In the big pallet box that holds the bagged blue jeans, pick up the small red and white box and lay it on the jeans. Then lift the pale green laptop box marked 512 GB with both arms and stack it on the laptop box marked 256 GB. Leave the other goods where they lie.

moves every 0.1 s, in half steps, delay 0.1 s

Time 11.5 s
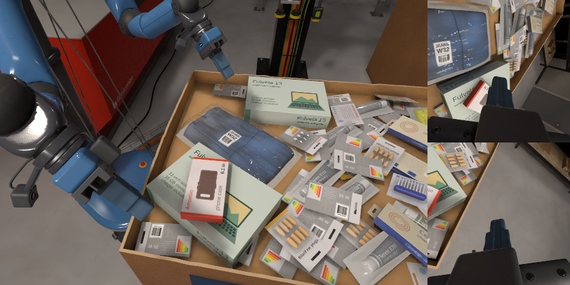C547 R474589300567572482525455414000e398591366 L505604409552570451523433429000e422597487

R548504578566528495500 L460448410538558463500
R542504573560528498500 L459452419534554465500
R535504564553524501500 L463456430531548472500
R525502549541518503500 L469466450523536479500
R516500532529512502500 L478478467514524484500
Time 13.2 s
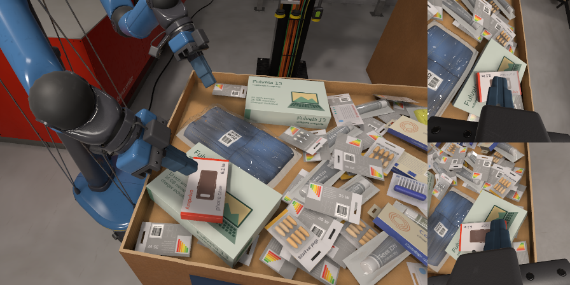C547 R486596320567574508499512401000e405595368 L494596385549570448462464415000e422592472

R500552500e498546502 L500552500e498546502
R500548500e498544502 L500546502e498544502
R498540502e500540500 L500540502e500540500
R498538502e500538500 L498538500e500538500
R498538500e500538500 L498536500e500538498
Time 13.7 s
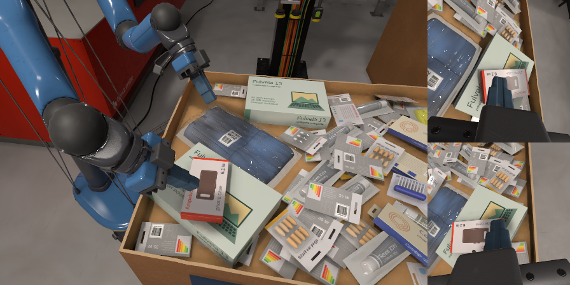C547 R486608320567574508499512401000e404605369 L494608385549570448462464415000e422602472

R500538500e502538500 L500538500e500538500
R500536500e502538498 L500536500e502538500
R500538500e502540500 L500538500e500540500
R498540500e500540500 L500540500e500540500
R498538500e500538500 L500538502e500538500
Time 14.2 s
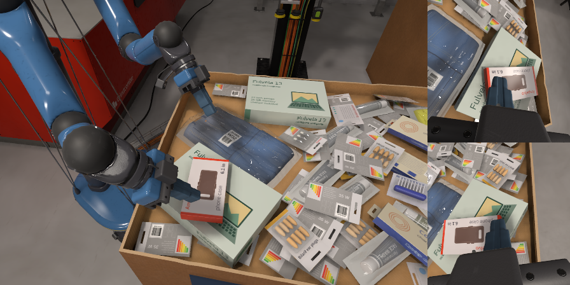C547 R486620320566574508499512401000e404618369 L494620385549570448462464415000e422615472

R500536502e500538500 L498536502e500538500
R500538502e502538500 L498538500e500538500
R500538500e502538500 L500538500e500538498
R500538500e502538498 L500538500e502538498
R500536500e502538498 L500536500e502538498
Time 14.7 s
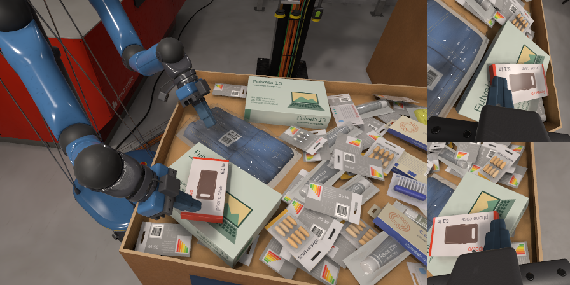C547 R486631320566574508499512401000e404629369 L494631385549571448462464415000e422626472

R498538500e500538500 L500536500e500538500
R498536500e500538500 L500536500e500538500
R500530500e502536498 L498532502e502536498
R500522502e505530495 L498522502e503532496
R500512502e504518498 L500510500e501518496
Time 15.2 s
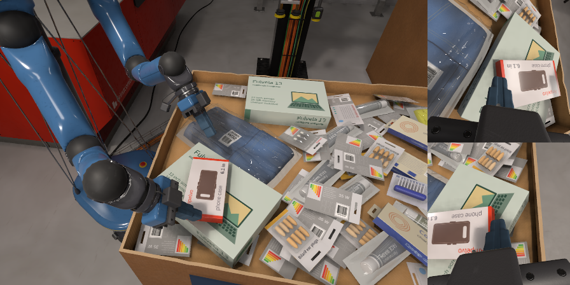C547 R486640320566574509499512401000e405639368 L494640386549571448462464415000e422636472

R500502500
hold
hold
hold
hold
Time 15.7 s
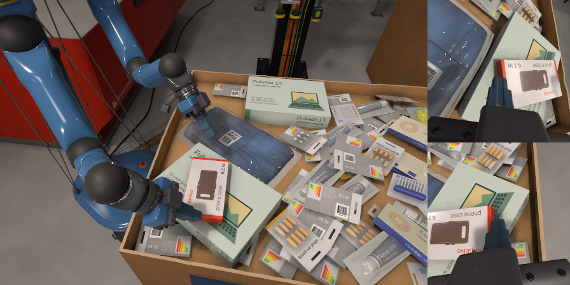C547 R486640320567574508499512401000e405639368 L494640385549570448462464415000e422636472

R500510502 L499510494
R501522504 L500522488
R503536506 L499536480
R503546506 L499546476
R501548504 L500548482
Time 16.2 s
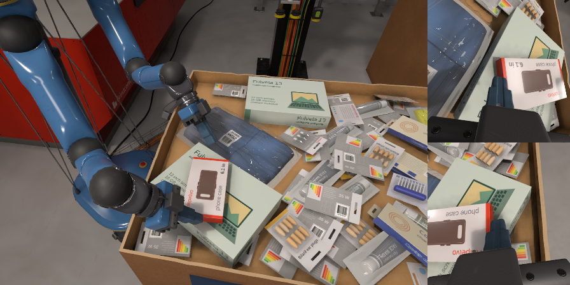C547 R486648321567574508499512401000e403642371 L494647381549571448462464415000e421636471

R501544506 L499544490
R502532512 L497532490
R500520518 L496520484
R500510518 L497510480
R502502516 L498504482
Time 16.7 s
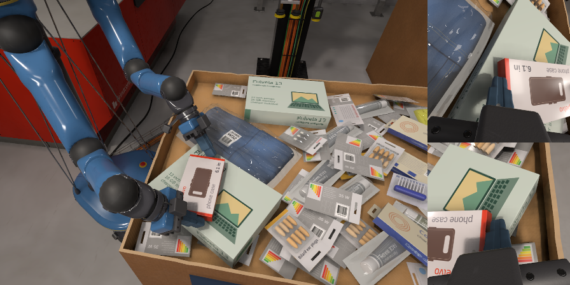C547 R487655324567574508499512401000e401645374 L494655378549571448462464415000e420637471

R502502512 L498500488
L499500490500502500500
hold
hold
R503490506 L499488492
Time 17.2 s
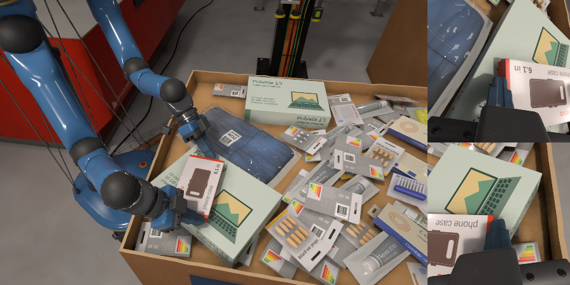C547 R487655325567574507498511401000e401647376 L493655377548571449462465415000e421635470

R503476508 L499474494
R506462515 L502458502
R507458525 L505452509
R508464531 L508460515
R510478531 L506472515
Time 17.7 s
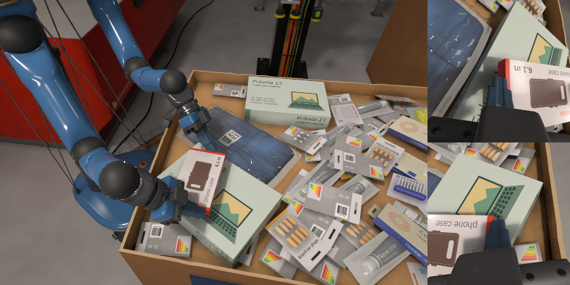C547 R488647328567574507498511401000e403645375 L495647380549571449462465414000e422634470

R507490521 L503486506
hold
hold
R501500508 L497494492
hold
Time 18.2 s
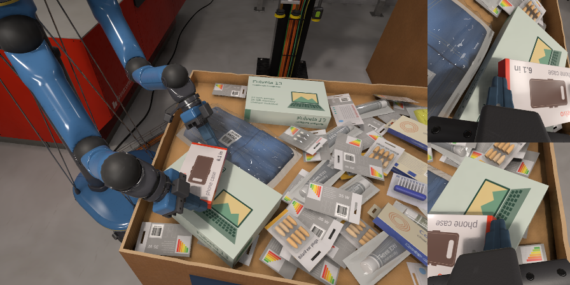C547 R489646329567574507498511401000e404645375 L495646381548571450462465414000e423635470

hold
R509500519502494502500 L501494506496498501500
R518500532502490502500 L502496518496494501500
R528500549502486500500 L507496535496490499500
R539500568502482500500 L511496553498486498500
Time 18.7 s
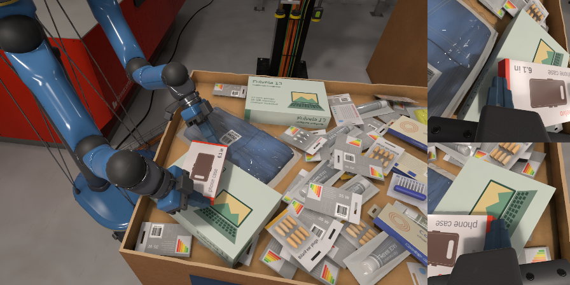C547 R491646333566574509501512401000e405644376 L496646385550571451465465413000e422636471

R547500585502478500500 L515494569498482500500
R554498594502474500500 L516496579496480501500
R559500599502474500500 L517496583496478501500
R557500601500474500500 L517496583498476498500
R556500602502474502500 L516496581498476498500
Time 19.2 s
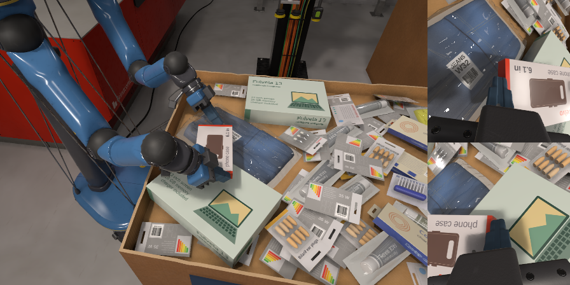C547 R507646357563574522521511403000e414643384 L501646409559571463484465408000e420645482

R556498602502474502500 L518496578498478498500
R556498602502472500500 L518496576498478498500
R553502600502472500500 L518498576496478501500
R551508596502476500500 L517506572496480501500
R544518589502478500500 L516516562498482498500
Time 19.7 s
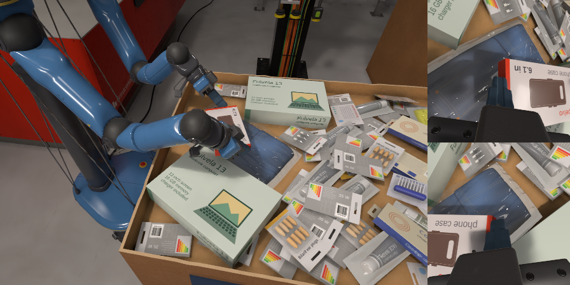C547 R522647382557574535541511410000e424639391 L505647431566571475503465407000e418650491

R529538565502484502500 L514536543498486498500
R513556539502488502500 L507552519498492498500
R503556520 L504550503
R497546510 L502542498
R497534508 L501530496
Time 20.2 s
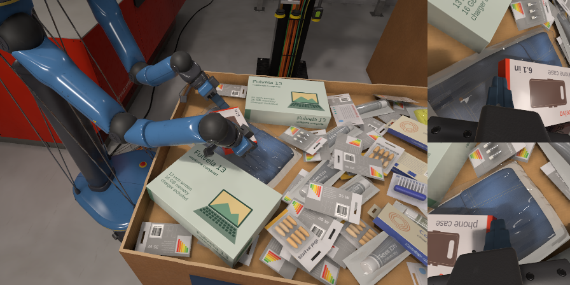C547 R527659390554574539548512413000e424640395 L507659438567571480510465407000e414655496

R497522508 L501518496
R497512510
hold
hold
R500508500 L499504504
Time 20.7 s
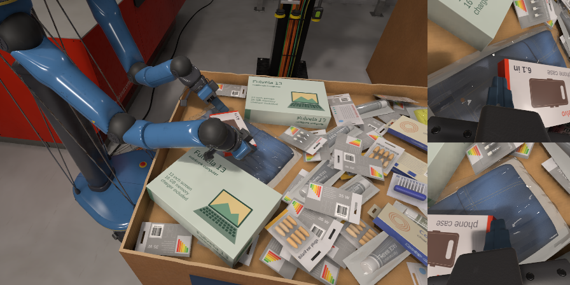C547 R527661390555574539548511413000e424640395 L507661438568570480510464407000e413655497

R503502490 L496498513
R508484483 L492482519
R511460476 L491460523
R507450479 L491452521
R504450485 L492450515
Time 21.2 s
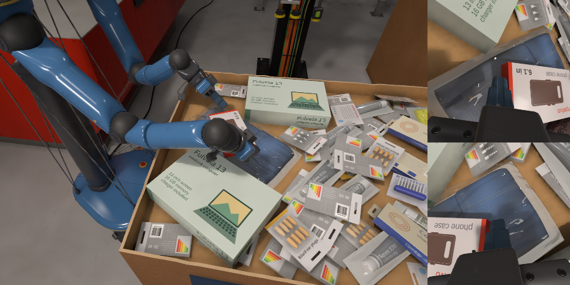C547 R529655385553574541549512414000e428635391 L505654443568571479509464407000e413656498

R503460492 L495460509
R501474496 L499474506
R502486498 L501488504
hold
hold
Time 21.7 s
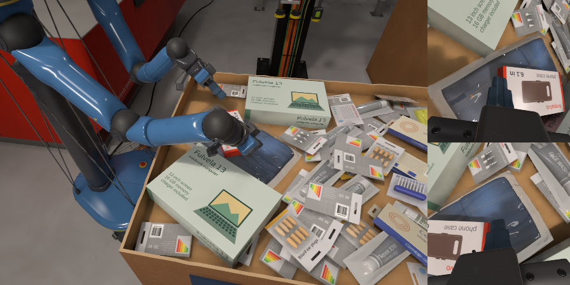C547 R529648384553574541549512414000e430632390 L504648444568571479510464407000e415655497

L498498500
R500500502500500500540 L500498502500500500540
R506498511500502500540 L511498507500502500540
R513496523502504500540 L526496515502502500540
R523494539504508498540 L544494525502504498540
R531492554504510498540 L559492535502506498540
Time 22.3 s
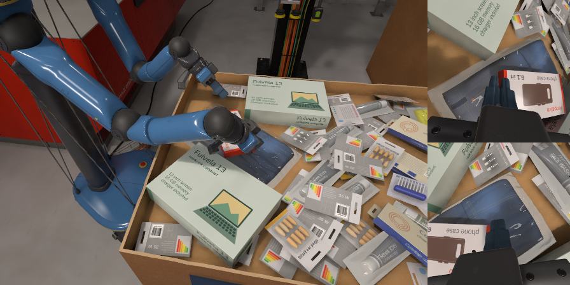C547 R531648386554574540547513413000e430632391 L507647446568571479509464407012e417654498

R537490570504512498540 L574492545504506498540
R544488579506514497540 L585490551505508495540
R545492583508514497540 L590492555505508495539
R545494583508514497539 L590494555503508496500
R547496583508514497500 L590496555503508496500
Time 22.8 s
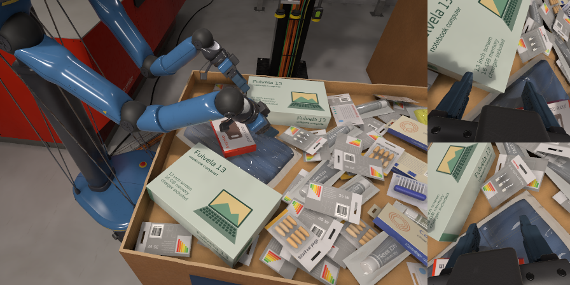C547 R543646408561570537536517408077e435632404 L530645460568569477501468405091e431648503

R547498583506514497500 L590498555505508495500
R545500585506516497500 L592502555505508495500
R545504583508516497500 L592506555503508496500
R545508581508514497500 L590508555503508496500
R544508579505514495500 L586510553503508496500
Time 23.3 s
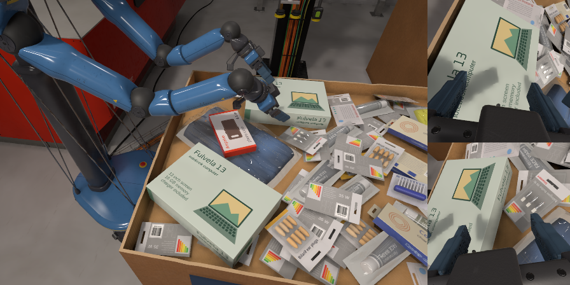C547 R556646431567567532523523405094e440627416 L556646475569568474492472404094e446637509

R538510572506512497500 L577512547503508496500
R532512560504510498500 L563512538504506498500
R523508541504508498500 L546508526504504498500
R513506525502506498500 L530504516
R506502511 L513502506
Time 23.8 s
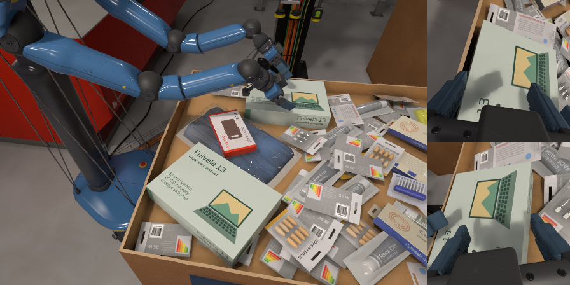C547 R565649447572564528514526405094e444620425 L574649486569567472486475404094e456626514

L502500500
hold
hold
R500510498 L500510498
R500520498 L499520496500502500500
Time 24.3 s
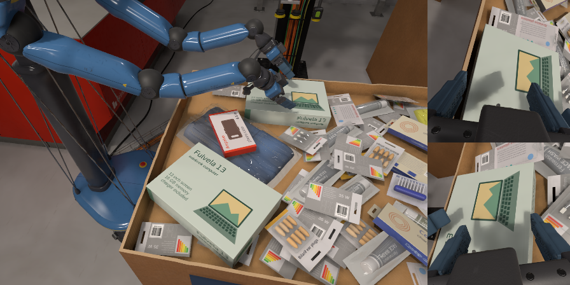C547 R565649448572564528514526404094e444620425 L575650486569567473486476404094e456626514

R498528498 L499526496
R498528498 L500528498
R500526500 L498526498
R500522502 L498522496
R499518504 L497518494
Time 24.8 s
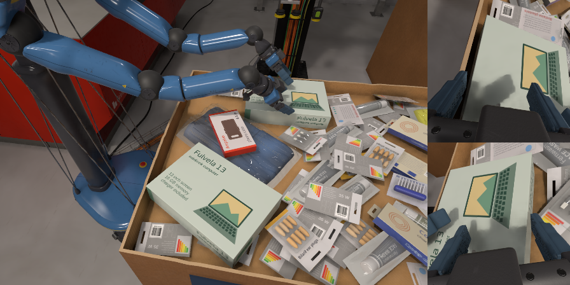C547 R565657448572564528514526404094e443621425 L575657485569567472485476404094e455627514

R499516506 L497518494
R501514506 L499514494
R501510506 L499512494
R501504510504500499500 L499506490498500500500
R502500512 L496504488496500501500
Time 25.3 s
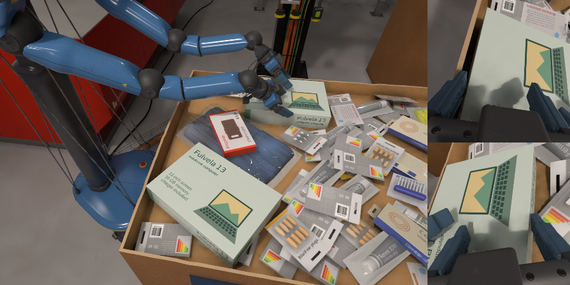C547 R566661449572564528514526404094e444620426 L574661484569567472485476404094e455627513

R502498516504500499500 L496500482494500501500
R503496520506498499500 L495500478492502503500
hold
L495500476
hold
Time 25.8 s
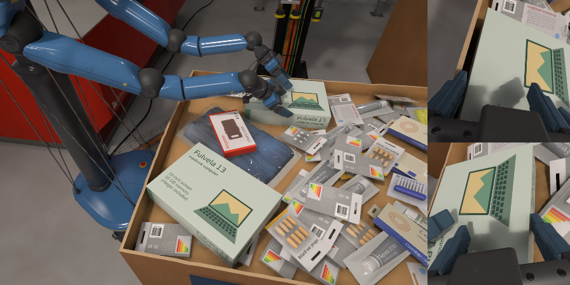C547 R566661449572564527512527404094e444620426 L574661484569567473486475404094e455627513

hold
R501492520 L495494478
R501478520e502478504 L495482478e499482496
R501458520e502460504 L495462478e499464496
R501436520e502452504 L495440476e499456496
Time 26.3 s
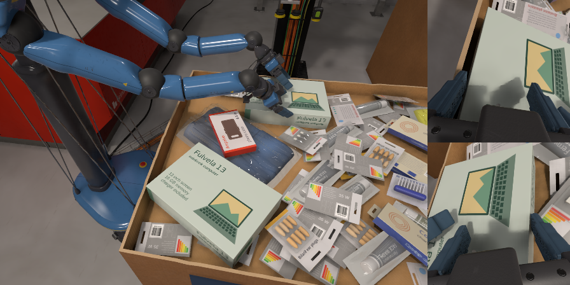C547 R566660449571565527511527404094e444616426 L575660484568568473486475404094e455624513

R495428523e501456504 L491428479e501458496
R493430523e501458504 L489432479e499458496
R495444525e501456504 L491446479e498460496
R499464522505496495500e502470504 Le499476496
Re501490504 L495482478
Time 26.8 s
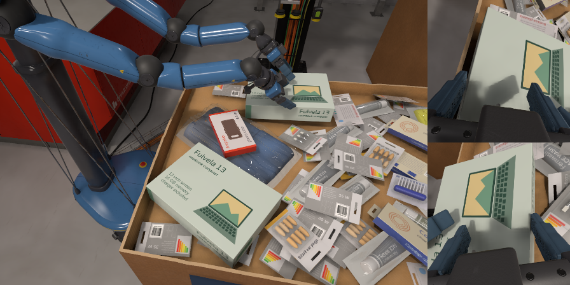C547 R566649449572565527511527404094e444606426 L574649484568568473487475404094e455613513

hold
R499478524
hold
hold
hold
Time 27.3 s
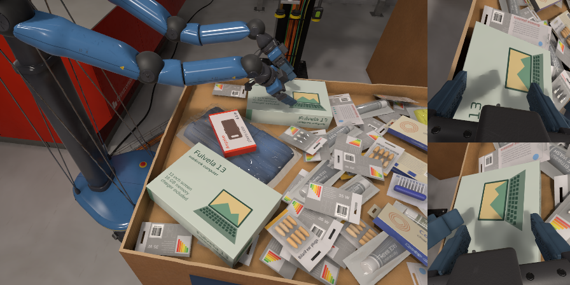C547 R566647452572563529513529405094e444605427 L574647481569567471485473405094e455613512

R503492496500502500500 L502492504
R507480493498504502500 L507480507500500500500
R507462491496506502500 L505462509502500500500
R505444489496510502500 L504444514504500499500
R502440488494512503500 L504436516
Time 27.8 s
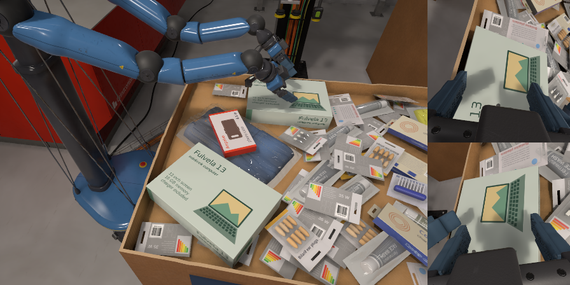C547 R567641451572564525509527404094e445604427 L575641483568567471485474405094e456612513

R504444487495510505500 L504440514502500498500
R505456489496508502500 L503458510502500500500
R505472491498506502500 L505472505
R502488498 L502486502
L500494500
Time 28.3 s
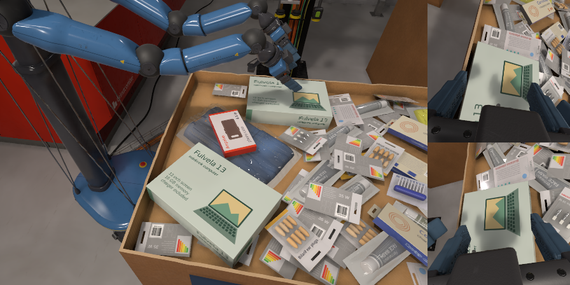C547 R568629448572567517501525403094e447600428 L576629486569567472485475404094e458609514

R498498500
hold
hold
L500500500
R500504500 L500504500
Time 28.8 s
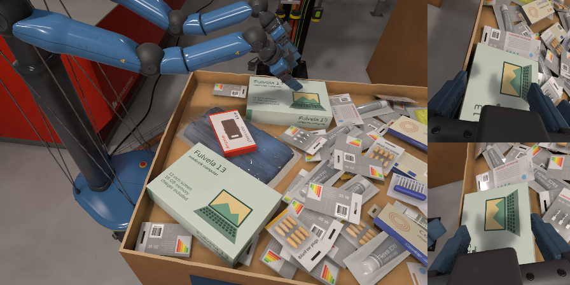C547 R568629448572567517501525403094e447600428 L576629486569567472485475404094e459609514

R500514500e500514502 L500514500e500516500
R500530500e500532502 L500530500e500534500
R500544500e500544502 L500544500e500544500
R500550500e498546500 L500552500e498546500
R500552500e498544500 L500552500e498546500
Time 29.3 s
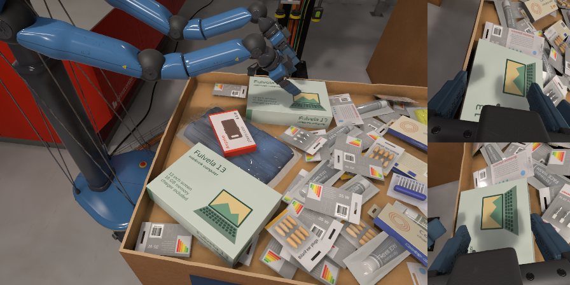C547 R568636448572567517501525403094e447606428 L576636486569567472485475404094e459615514

R500544500e500542502 L500544500e498544500
R498540500e500542502 L498540500e500544500
R498540500e500542502 L498540500e500542500
R500534500e500540502 L498534500e500540500
R500518500e502530502 L500518500e502530498
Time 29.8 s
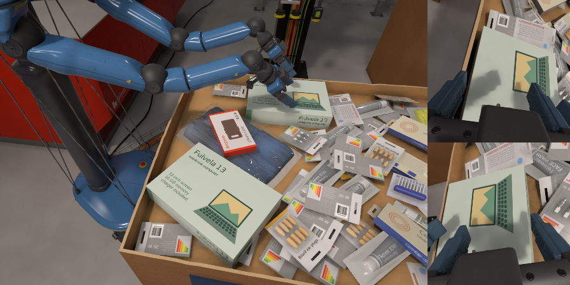C547 R568650448572567517501525403094e447620428 L576650486569567472485475404094e458629514

hold
hold
hold
hold
hold
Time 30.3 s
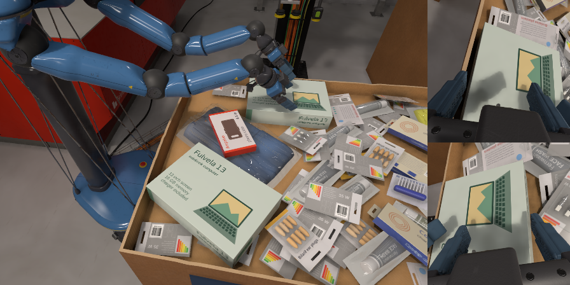C547 R568651448572567517501525403094e447622428 L576651486569567472485475404094e459631514

R500514498 L500514498
R500524498 L500524498
R500528500 L500528498
R500526502 L498526498
R499524504 L497524494
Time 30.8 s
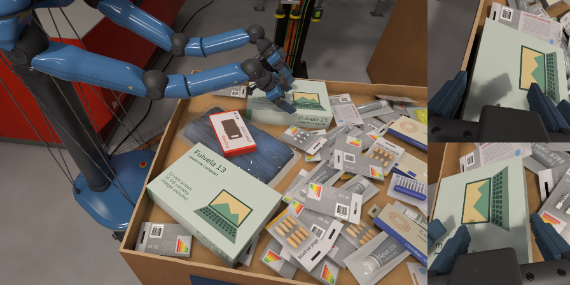C547 R568656448572567517501525403094e447623428 L576656485569567472485475404094e458632513

R499520506 L499520492
R501516506 L499518492
R501514508 L497514492
R502506512 L497508490498500500500
R502500516504500499500 L496504484496500501500
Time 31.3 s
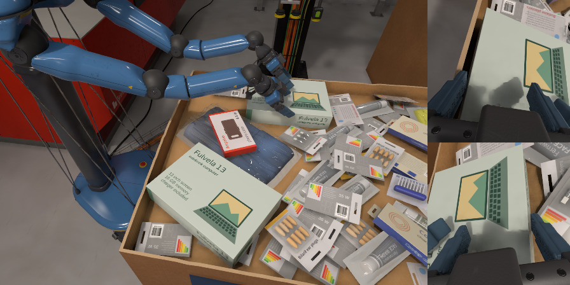C547 R569661449572567517501524403094e447622429 L576661484569567472485476404094e457633513

R503498522 L495502478494500503500
R503498526506498499500 L495500474492502503500
L494500472
R501496526
hold
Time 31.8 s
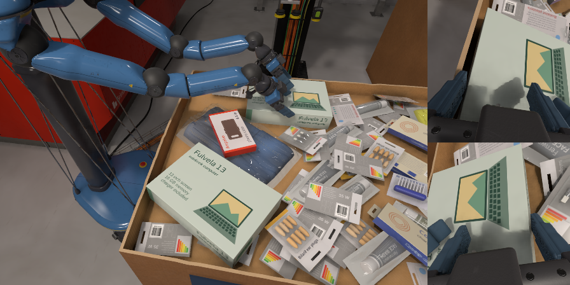C547 R569661449572568515498523403094e447621430 L576661484570567474486476404094e457633512

hold
R501492526 L494494472
R501478526e501482504 L494482472e499482496
R501460526e501466504 L494464472e499466496
R499436526e501458504 L492440473e501456496
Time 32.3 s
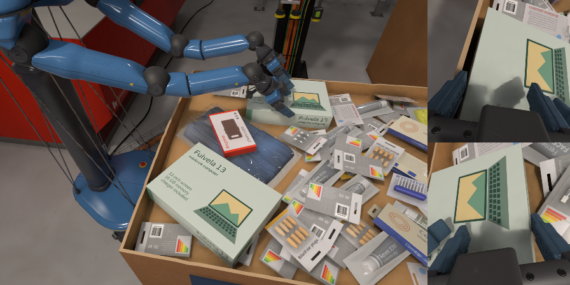C547 R570660449571569515498523403094e447618429 L576660484568568474487476404094e457630512

R495426527e499458504 L488428473e501456494
R493430527e499458504 L488432473e501458494
R496438529e499460506 L491438475e499460494
R498444529e499462506 L493444475e499462494
R500450528e499462506 L495452474e499462494
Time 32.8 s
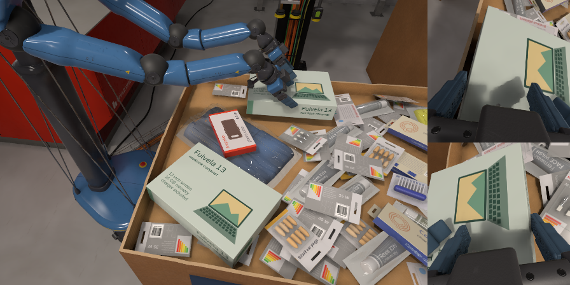C547 R569647449571568515498524403094e447607429 L576647484568568473487475404094e457619512

R499462526e499466504 L494464472e497468494
R497472527
hold
hold
hold
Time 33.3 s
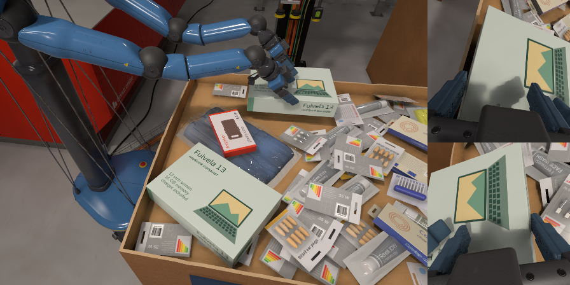C547 R569646449571568515498524403094e447603429 L576645484568568473487475404094e457615512

R498474529
R498470529 L490474473
R498464531 L490466473
R498450531 L490452473
R496438531 L490442471
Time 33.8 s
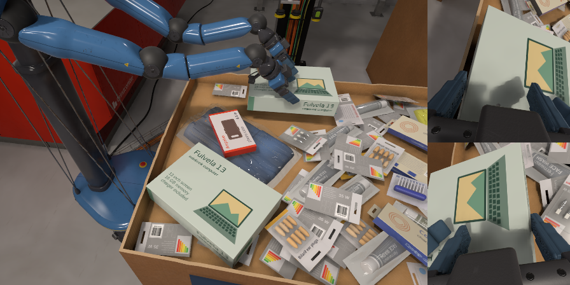C547 R569643449571569515498524403094e447603429 L576643484568568474487476404094e457615512

R496434529 L490436469
R493438525 L489440465
R488446518509496495500 L484446458492506497500
R481456509509498495500 L479456448492508497500
R471468496507500493500 L469468435492510497500
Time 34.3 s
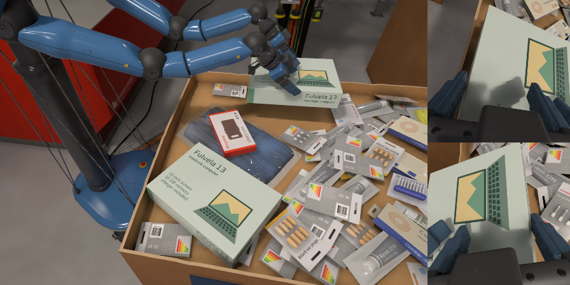C547 R567634447571569514496524403094e446606428 L575633481568568473487476404094e458614511

R464472485507500493500 L462474422492512497500
R456478471507502495500 L454478409492514499500
R451476462507502495500 L451478401492514497500
R446480461507502493500 L446480398492514497500
R448480458507504493500 L444478396492516499500
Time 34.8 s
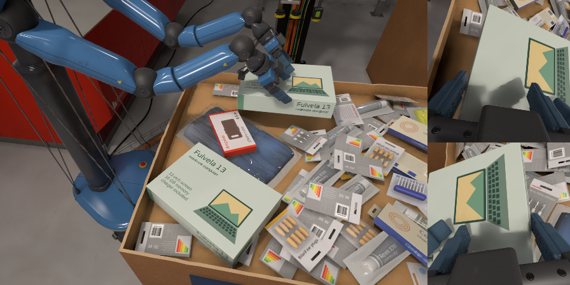C547 R556633431573568508489523403094e437621422 L565633465566568468480476405094e453618504

R448480458507504495500 L444480396492516499500
R448480458509502493500 L444480396492516499500
R448482458509502493500 L444480396492516499500
R448480456507504493500 L442480397490516499500
R450480456507504493500 L440480397490516499500
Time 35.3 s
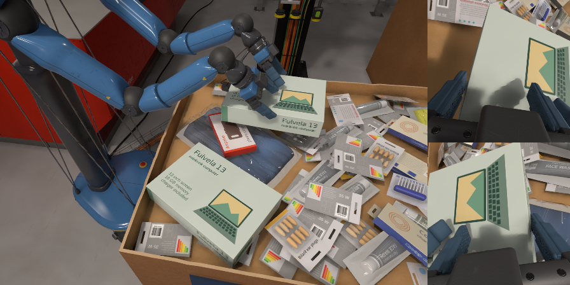C547 R541632411573568501480524405094e428631415 L554633444563568462471476408094e448621496

R450482456507502495500 L440480397492516499500
R450482456505502495500 L440480397492514499500
R450482456505504493500 L440480397490514499500
R450484456507504493500 L440478397490516499500
R452482456507502493500 L439478399490516499500
